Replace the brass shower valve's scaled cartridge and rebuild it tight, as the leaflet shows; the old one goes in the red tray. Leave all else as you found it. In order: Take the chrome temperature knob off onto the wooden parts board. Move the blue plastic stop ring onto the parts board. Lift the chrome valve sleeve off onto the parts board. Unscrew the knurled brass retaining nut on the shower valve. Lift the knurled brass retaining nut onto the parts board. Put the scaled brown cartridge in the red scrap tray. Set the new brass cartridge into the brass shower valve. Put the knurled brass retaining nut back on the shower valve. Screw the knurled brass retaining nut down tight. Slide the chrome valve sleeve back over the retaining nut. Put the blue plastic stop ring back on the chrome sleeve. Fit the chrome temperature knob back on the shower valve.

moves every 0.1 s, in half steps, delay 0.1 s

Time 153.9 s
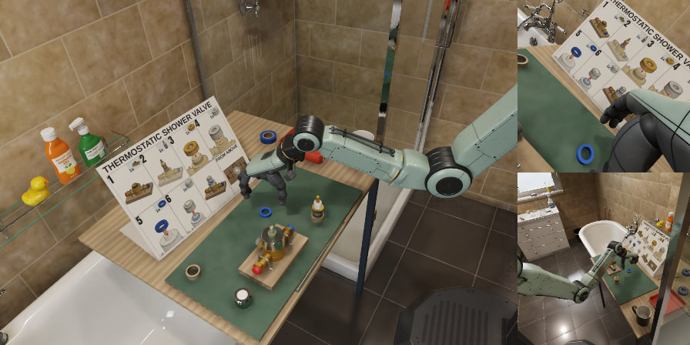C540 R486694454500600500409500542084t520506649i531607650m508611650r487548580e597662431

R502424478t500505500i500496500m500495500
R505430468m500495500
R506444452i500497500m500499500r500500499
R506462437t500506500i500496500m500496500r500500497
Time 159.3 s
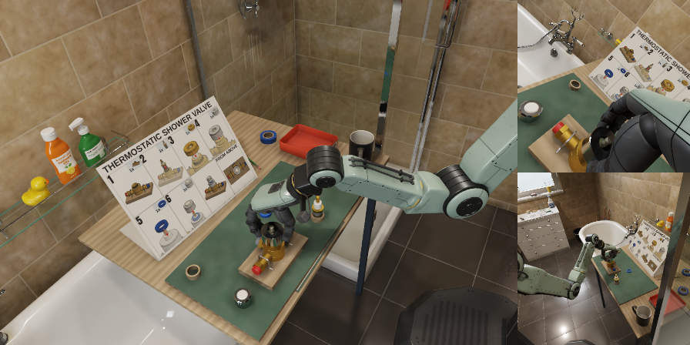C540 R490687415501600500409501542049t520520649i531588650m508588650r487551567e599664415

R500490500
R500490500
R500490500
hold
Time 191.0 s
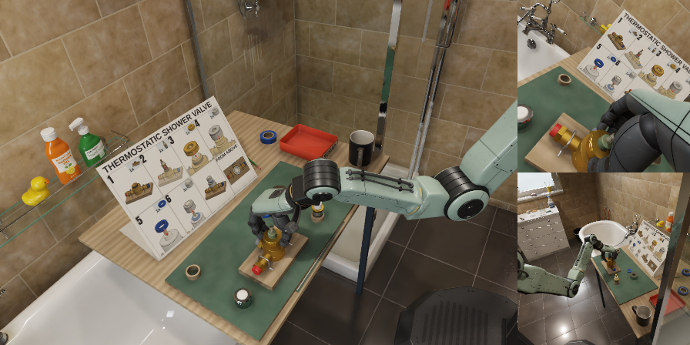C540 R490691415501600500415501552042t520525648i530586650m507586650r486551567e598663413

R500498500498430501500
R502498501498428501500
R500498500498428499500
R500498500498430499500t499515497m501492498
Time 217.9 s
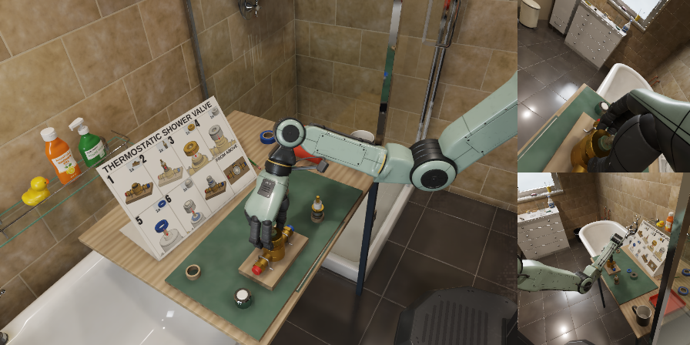C540 R491690414499600501450501413041t520525649i531585650m508585650r486551567e586655430

R500500500501428498500
R500498500500432500500
R500496500500436500500
R500496500500448500500
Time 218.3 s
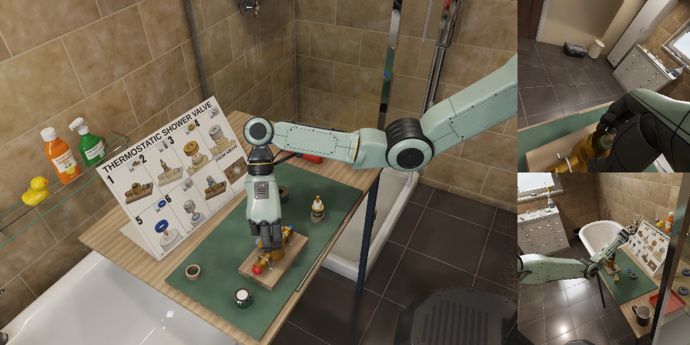C540 R491691414499600501503501400041t520525649i531585650m508585650r486551567e572641433

R500498500500466500500
R502500501501482498500
hold
R500496500500498500500
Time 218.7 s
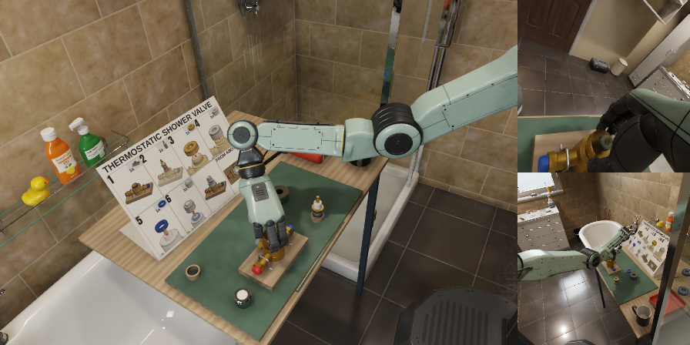C540 R491690414500600500526500404041t520525649i531585650m508585650r486551567e563630432

hold
R500500500
R500500500
R500496500
R500490500
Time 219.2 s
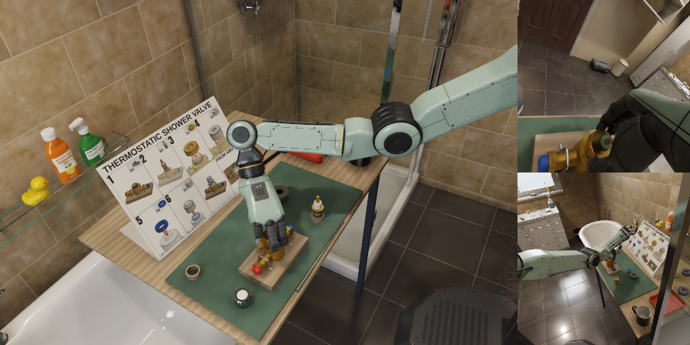C540 R491690414500600500527500404041t520525649i531585650m508585650r486551567e563629432

R502488501
R502488501
R500486500
R500482500500504500500
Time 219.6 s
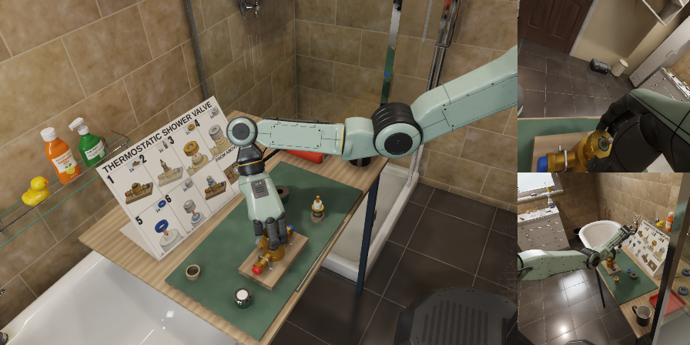C540 R491688414500600500527500404041t520525649i531585650m508585650r486551567e563630432

R500482500500510500500
R500474500500518500500
R500460500500524500500
R499454504500530500500
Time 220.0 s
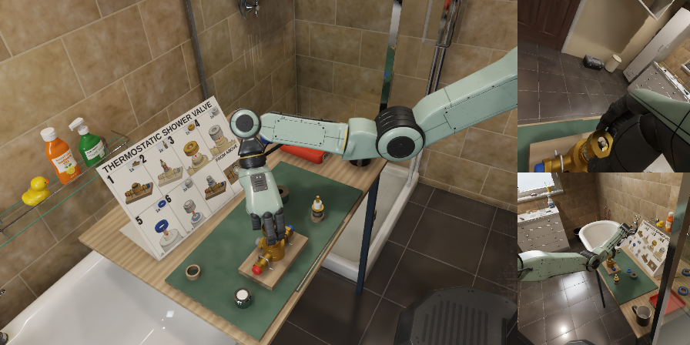C540 R491682414500600501517501401041t520525649i531585650m508585650r486551567e565632433

R493452509500534500500
R484462518500536500500
R473480530500538500500
R467494536501538498500
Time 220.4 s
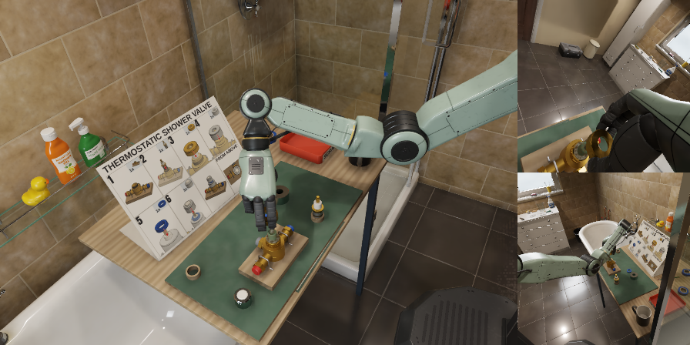C540 R488673417499600501490501401041t520525649i531585650m508585650r486551567e568637434

R464500540500538500500
R464500540499536502500
R464502538499536502500
R464502540500538500500
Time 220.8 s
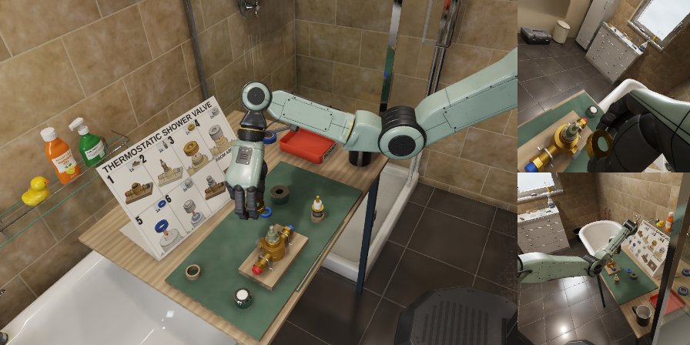C540 R480673425501600500462501407041t520525649i531585650m508585650r486551567e569636438

R466502540502538501500
R464502540501536502500
R464502538501536502500
R469510535501538502500
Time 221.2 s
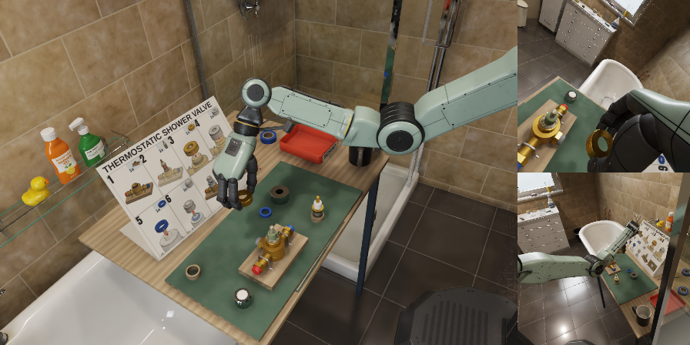C540 R472674434501600500437501422041t520525649i531585650m508585650r486551567e569635441

R475528528502538501500
R482542518502538501500
R492548506501536502500i499489498m499491497
R500552500501536502500
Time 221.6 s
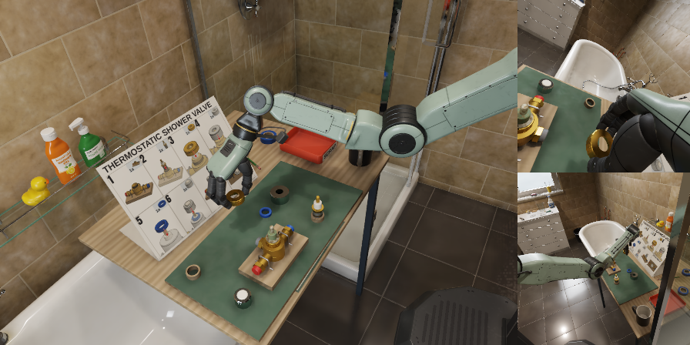C540 R467681440502600500417501444041t520525649i531585650m508585650r486551567e570637441

R503554497502538501500
R502554499502538501500
R501552498502536501500
R501554498502534501500
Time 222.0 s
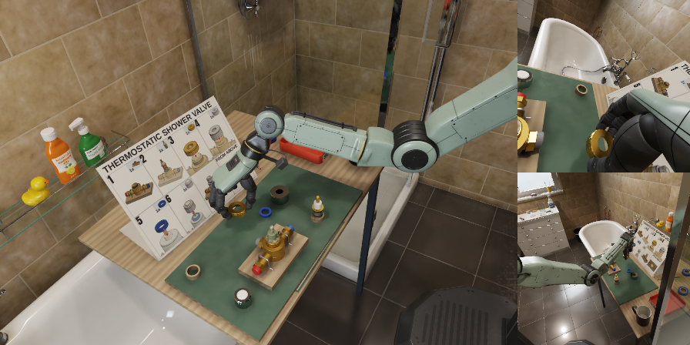C540 R467692440502600500405502470041t520525649i531585650m507585650r486551567e577646437

R502554501501530502500
R502550499501522502500
R501548498500516500500
R500536500500510500500
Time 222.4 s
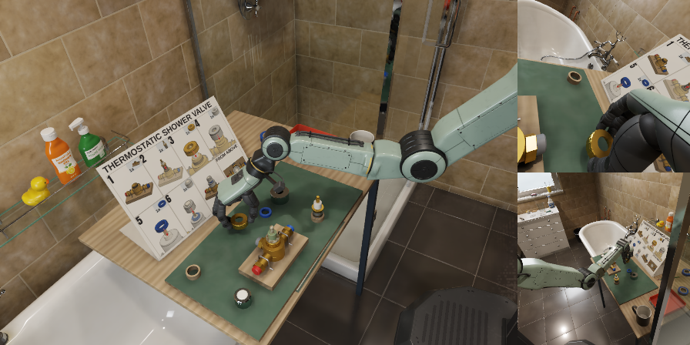C540 R467704440501600500400501490041t520525649i531585650m507585650r486551567e581651433

R500524500
R502512499
hold
hold
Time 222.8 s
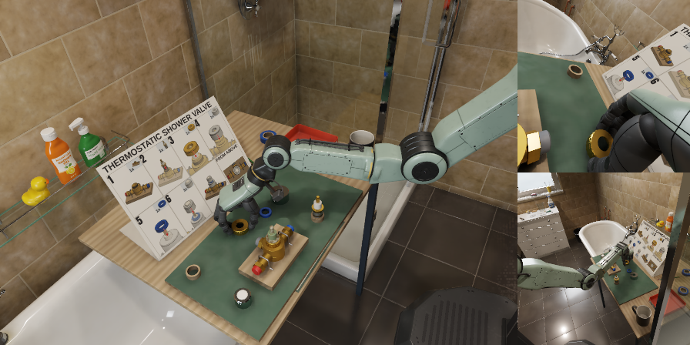C540 R467709440501600500400501493041t520525649i531585650m507585650r486551567e582651433

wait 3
R500500500
R500502500
hold
R500504500
hold
R500500500
hold
hold
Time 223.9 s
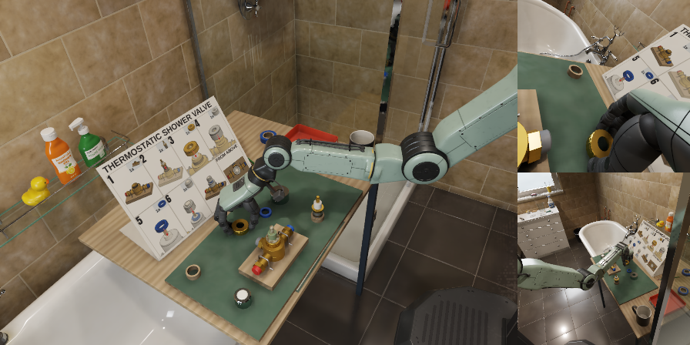C540 R467709440501600500400501493041t520525649i531585650m507585650r486551567e582651433

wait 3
Rt501514498i499493499m500494498
Rt500504500i500498500m500498500
Rt500499500i500501500m500501500
hold
Ri500502500m500501500
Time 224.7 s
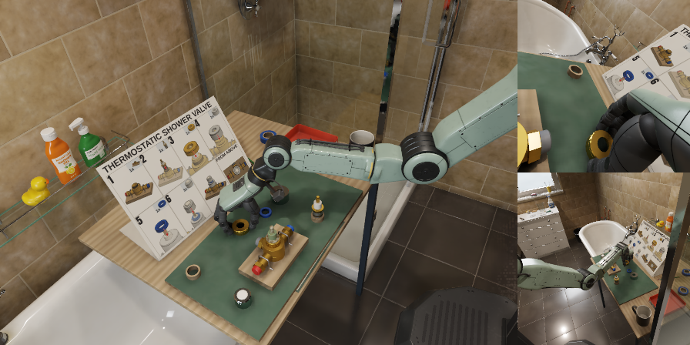C540 R467709440501600500400501493043t519523649i531585651m507585650r486551567e582651433

Rt500500499i500502500m500501500
Rt500498500i500505500m500504500
Rt500496500i500508500m500507500r500498504
Ri500508499r500499506
